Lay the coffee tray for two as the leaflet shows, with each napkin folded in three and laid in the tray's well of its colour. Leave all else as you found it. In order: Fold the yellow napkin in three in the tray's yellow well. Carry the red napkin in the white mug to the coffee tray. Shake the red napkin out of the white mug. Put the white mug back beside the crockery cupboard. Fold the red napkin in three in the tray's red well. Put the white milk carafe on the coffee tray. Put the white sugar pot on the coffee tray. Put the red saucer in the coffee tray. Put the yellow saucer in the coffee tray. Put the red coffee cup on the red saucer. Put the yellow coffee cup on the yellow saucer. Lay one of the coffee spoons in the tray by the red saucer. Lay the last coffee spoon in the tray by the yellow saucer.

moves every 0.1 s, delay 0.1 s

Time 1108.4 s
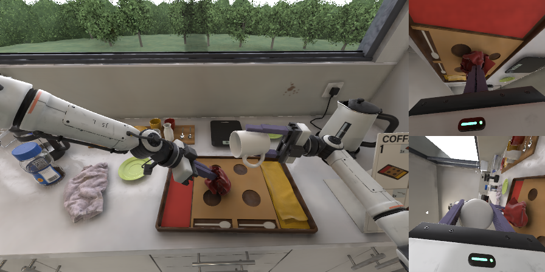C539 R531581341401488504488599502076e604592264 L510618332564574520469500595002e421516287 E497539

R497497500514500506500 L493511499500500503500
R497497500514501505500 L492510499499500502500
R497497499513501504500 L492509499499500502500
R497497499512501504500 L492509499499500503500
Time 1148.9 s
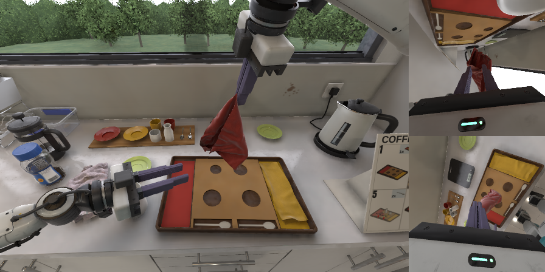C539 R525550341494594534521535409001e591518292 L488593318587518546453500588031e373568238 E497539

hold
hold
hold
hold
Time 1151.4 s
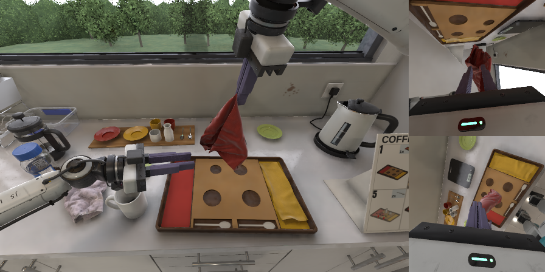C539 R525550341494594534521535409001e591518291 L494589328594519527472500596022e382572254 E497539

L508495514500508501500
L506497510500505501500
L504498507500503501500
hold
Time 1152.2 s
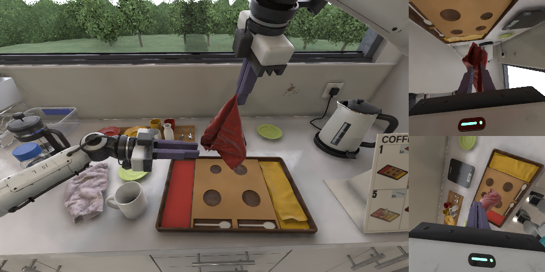C539 R525550341494594534521535409001e591518291 L498587334597520516483500599022e388572262 E497539

hold
hold
hold
L502500501
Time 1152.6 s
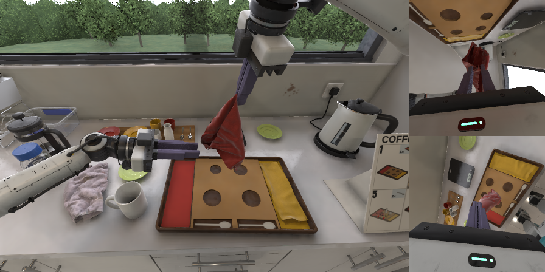C539 R525550341494594534521535409001e591518292 L498587334597520517483500599022e388572262 E497539

L505501501
L509502502
L513503503
L515503503
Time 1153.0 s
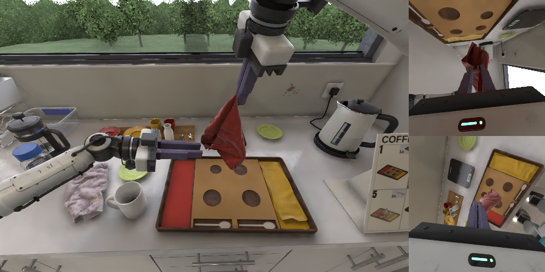C539 R524546346494594534521535409001e590515297 L500585340597520516484500599022e389570270 E497539

L516502503
L515503504
L514503503
L510502502
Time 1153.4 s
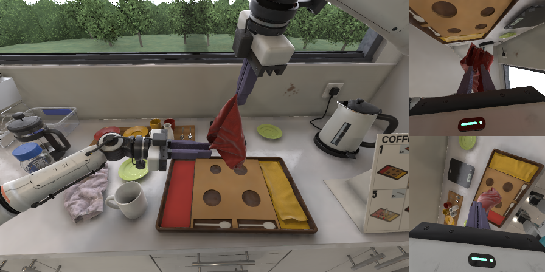C539 R524546346494594534521535409001e590515297 L507586342597520516484500599022e393571273 E497539

L506501502
L503501501
hold
hold
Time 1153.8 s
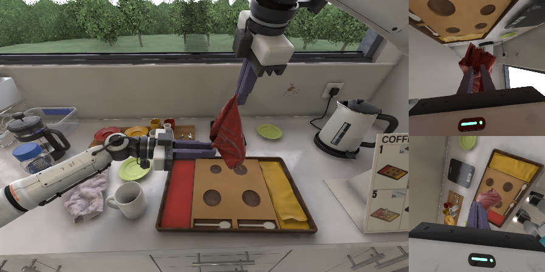C539 R525550341494594534521535409001e591518292 L510590337597520517483500599022e395575268 E497539

hold
hold
hold
hold
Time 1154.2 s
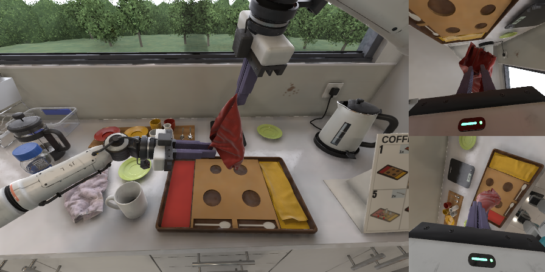C539 R525550341494594534521535409001e591518292 L510590337597520517483500599022e395575268 E497539

L500500500500500500477
hold
hold
hold
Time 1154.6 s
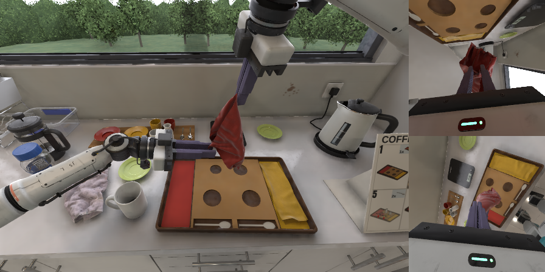C539 R525550341494594534521535409001e591518292 L510590337597520517483500599002e395575268 E497539

hold
hold
hold
hold
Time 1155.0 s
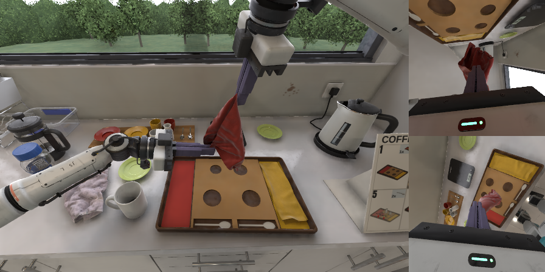C539 R525550341494594534521535409001e591518292 L510590337597520517483500599002e395575268 E497539

hold
hold
hold
hold
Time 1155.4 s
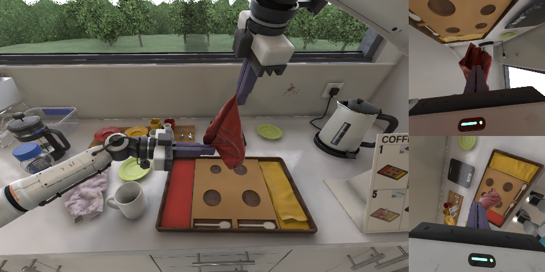C539 R525550341494594534521535409001e591518292 L510590337597520517483500599002e395575268 E497539

hold
hold
hold
hold
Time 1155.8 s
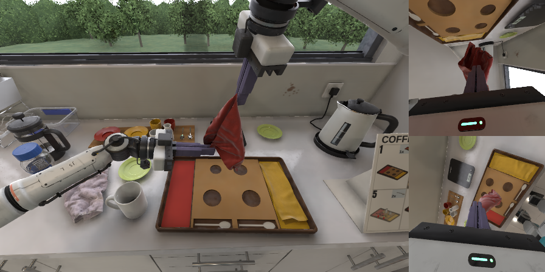C539 R525550341494594534521535409001e591518292 L510590337597520517483500599002e395575268 E497539

hold
hold
hold
hold
hold
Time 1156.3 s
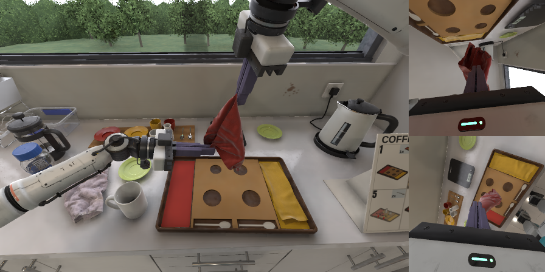C539 R525550341494594534521535409001e591518292 L510590337597520517483500599002e395575268 E497539

hold
hold
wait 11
R501500500499500502500 L498499500
R502501500498500504500 L496497499
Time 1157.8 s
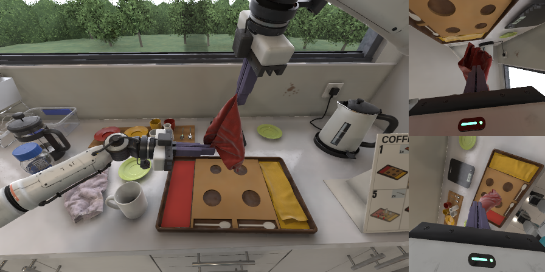C539 R525550341494594534521535409001e592518291 L510590337597520517483500599002e395575268 E497539

R504502499497500507500 L493495499500501501500
R506502499495500510500 L490494499
R507503499494500512500 L488493500499500501500
R507503499494499513500 L488491499499501501500e491489498
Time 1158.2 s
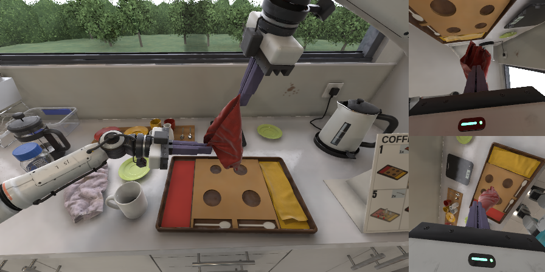C539 R526547346482594529517532407001e597520295 L505584342596521516484500599002e391569273 E497539

R507503498494499513500 L488490499500501501500
R507503498494500513500 L488491499500501501500
R506503499494500513500 L488490499500501501500
R506504499494499513500e516513491 L488490499500500502500
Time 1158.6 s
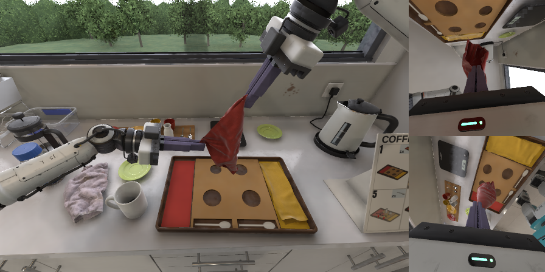C539 R530552340464591520512526404001e606530287 L501583336596523515485500599002e389568266 E497539

R506505498494499513500 L489490499
R506506498494499513500 L490489499499501501500
R505506499494499512500 L490488499499501501500
R504506499494499512500 L490488500500501502500
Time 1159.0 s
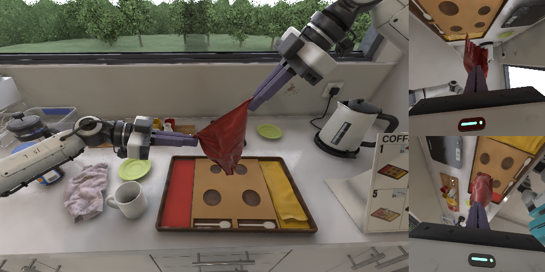C539 R532551345446584512509519402001e611533288 L495575341596525514486501599002e385561271 E497539

R503506498495500513500 L490487500
R504507498494500513500 L491486500500501501500
R503508498494499513500 L492485500
R502508498494499513500 L492486500499500501500
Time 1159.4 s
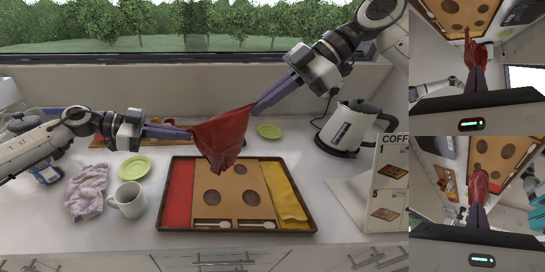C539 R533554344431572504507512401001e615540284 L491569341595527513487500599002e383557271 E497539

R501508498494499513500 L493485500499500502500
R501508498494499512500 L494485499
R502508498494500512500 L494485500500501501500
R502507498495500511500 L494486500500501501500
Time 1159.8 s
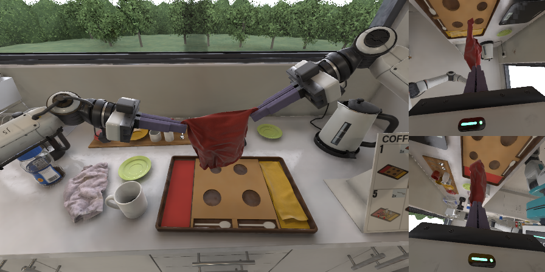C539 R533558343419558497506505400001e617547281 L488562341595529512487501599002e382554271 E497539

R501505499496499508500 L495490500
R501503499497499505500 L496494500
R501502499499500503500
R502501500
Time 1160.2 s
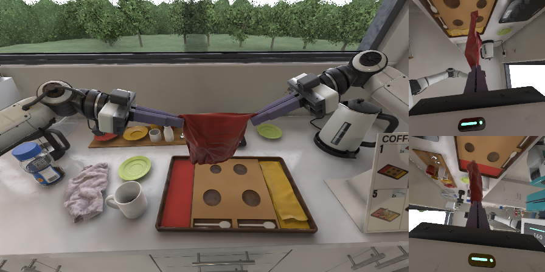C539 R533560342413548494507500400001e617551280 L487558341595530511488501599002e382552271 E497539

hold
hold
hold
hold
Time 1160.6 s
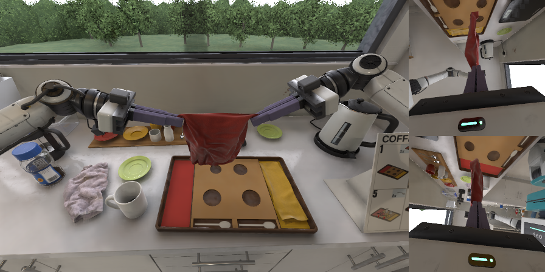C539 R533560342412547494507501400001e618551280 L487558340595530511488501599002e382552271 E497539

hold
hold
hold
hold
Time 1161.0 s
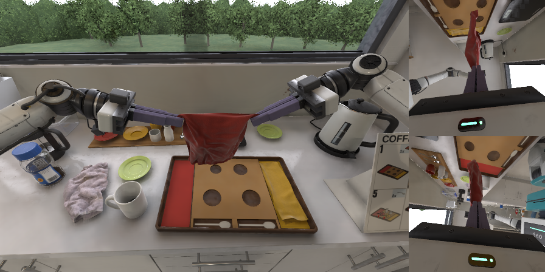C539 R534563337412547494507501400001e619554275 L488562335595530512487501599002e383555265 E497539

hold
hold
hold
hold
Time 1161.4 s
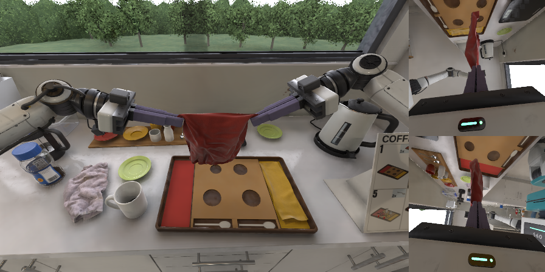C539 R534563337412547494507501400001e619554275 L488562335595530512487501599002e383555265 E497539

hold
hold
hold
hold
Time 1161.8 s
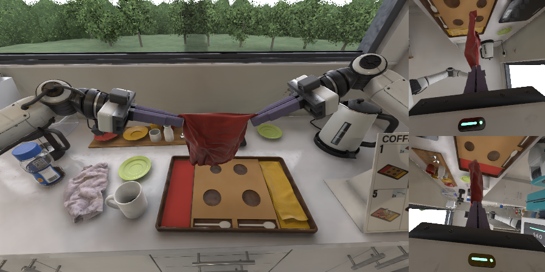C539 R534563337412547494507501400001e619554275 L488562335595530512487501599002e383555265 E497539

hold
hold
hold
hold
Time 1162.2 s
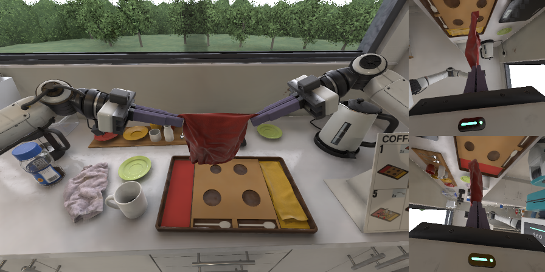C539 R534563337412547494507501400001e619554275 L488562335595530512487501599002e383555265 E497539

hold
L497500501
R503500500 L496500501
R504500500 L495500500
R505500501 L495500500
R505500501 L495500501
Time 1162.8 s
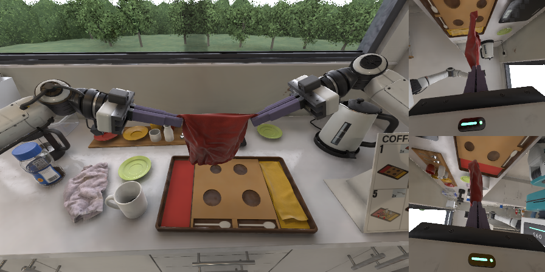C539 R535563337412547494507501400001e619554275 L487562334595530512488501599002e383555264 E497539

R505500501 L494500501
hold
hold
hold
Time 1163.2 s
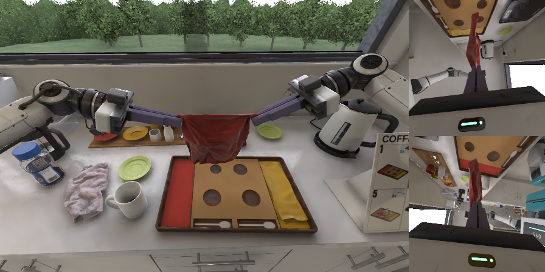C539 R535563337412547494507501400001e619554275 L487562334595530511488501599002e383555264 E497539

hold
hold
hold
hold
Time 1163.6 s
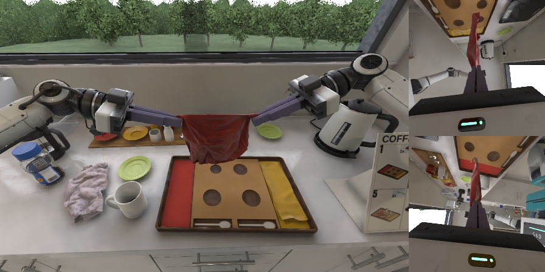C539 R535563337412547494507501400001e619554275 L487562334595530511488501599002e383555264 E497539

hold
hold
hold
hold
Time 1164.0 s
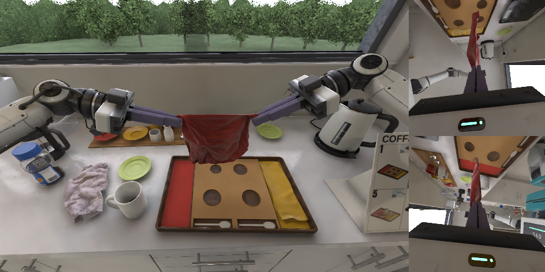C539 R535563337412547494507501400001e619554275 L487562334595530511488501599002e383555264 E497539

hold
hold
hold
hold
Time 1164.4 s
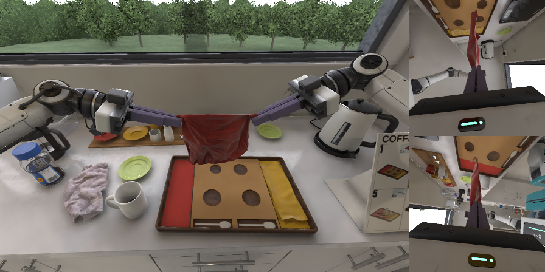C539 R535563337412547494507501400001e619554275 L487562334595530511488501599002e383555264 E497539

hold
hold
hold
hold
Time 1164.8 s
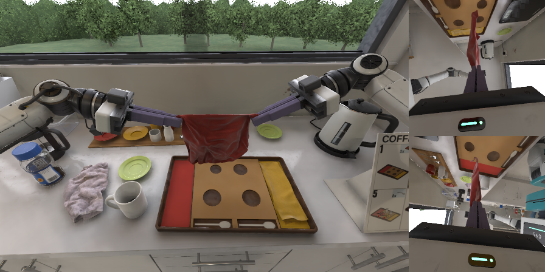C539 R535563337412547494507501400001e619554275 L487562334595530511488501599002e383555264 E497539

hold
R503503501500500500500 L497498501
R502507502499499501500 L500497501
R499514504499498502500 L504494500
R495520505499498503500 L508492499
R492523505499498504500e493509504 L511490499
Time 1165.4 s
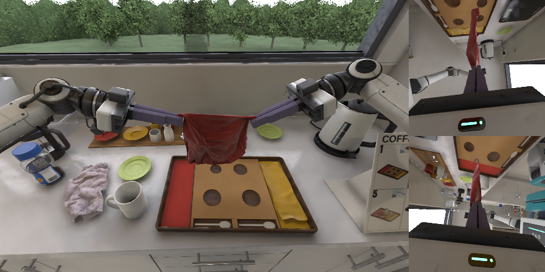C539 R533564344411545492509500400001e616554281 L488557340595530512488501599002e382551271 E497539

R491523505500497504500 L513490498
R489522505500497504500 L514490497
R487523505499497504500 L514491497
R486521505499497504500 L513491498
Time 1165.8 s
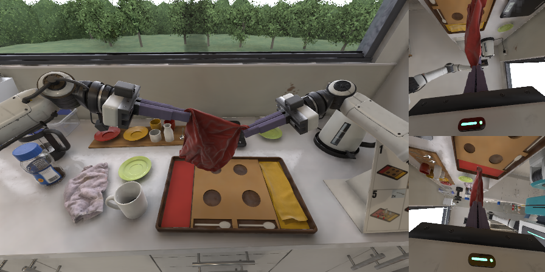C539 R529574346409539488513500401001e611560284 L493553339595530512488501599002e384549274 E497539

R485520505499497504500 L513490498
R484520506499498503500 L513490498
R484519506499498503500 L513490498
R483518505500498504500 L513491498
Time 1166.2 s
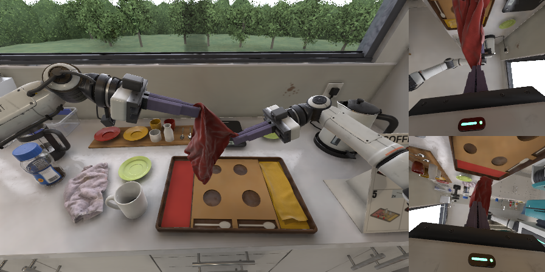C539 R523587343407533483518499402001e604568283 L500552333595530512487501599002e387550271 E497539

R484516505500498504500 L512491498
R488512504500498503500 L508494499
R493508503 L505496499
R497505501
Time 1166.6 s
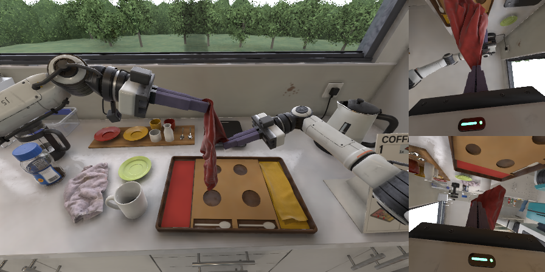C539 R517592345406527480521500402001e597571286 L504549332594531512487501599002e389548273 E497539

hold
hold
hold
R501501500499500500523
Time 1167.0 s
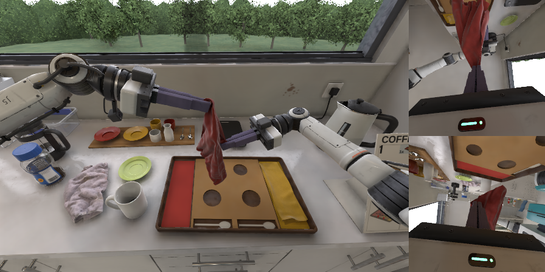C539 R515590350406528480521500402001e595568291 L504545337595531512487501599002e388545279 E497539

hold
hold
hold
hold
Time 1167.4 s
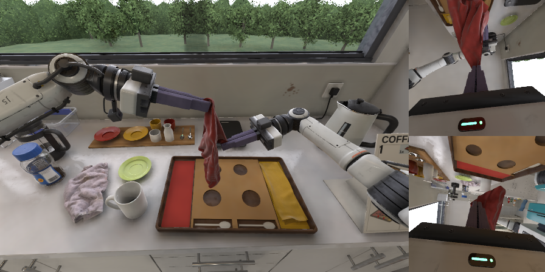C539 R516593345406527480521500402008e596571286 L505548332595530512487501599002e389548273 E497539

hold
hold
hold
R503499500
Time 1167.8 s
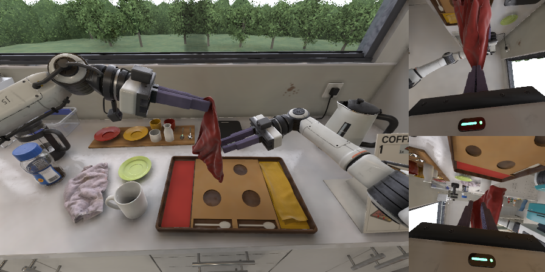C539 R516593345406528480521500402024e596571286 L505548332595530512487501599002e389549273 E497539

R507498499
R512497497
R517496494
R521496493
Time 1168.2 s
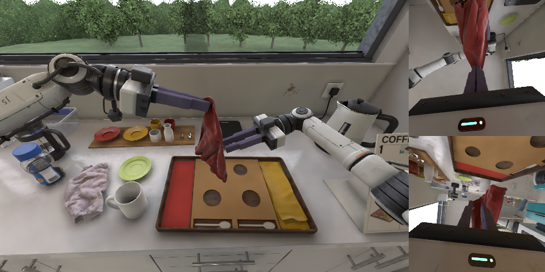C539 R520593344406528480521500402024e600571284 L505548332595530512487501599002e389549273 E497539

R523496493
R522495494
R519496494
R514497495500499500500
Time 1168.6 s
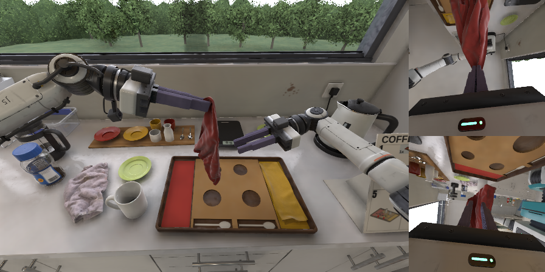C539 R529587347406528480520500402024e604567286 L504545337595530512488501599002e388545279 E497539

R509498497
R504499499
hold
hold
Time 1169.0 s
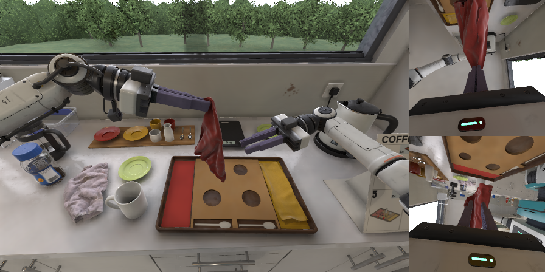C539 R533590340406528479522500402024e606570280 L505548332595530512487501599002e389549273 E497539

hold
hold
hold
hold
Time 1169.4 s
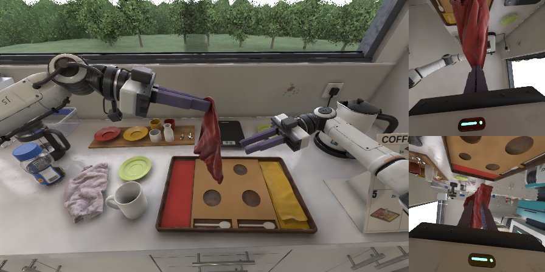C539 R533590340406528479522500402024e606570280 L505548332595530512487501599002e389549273 E497539

hold
hold
hold
hold
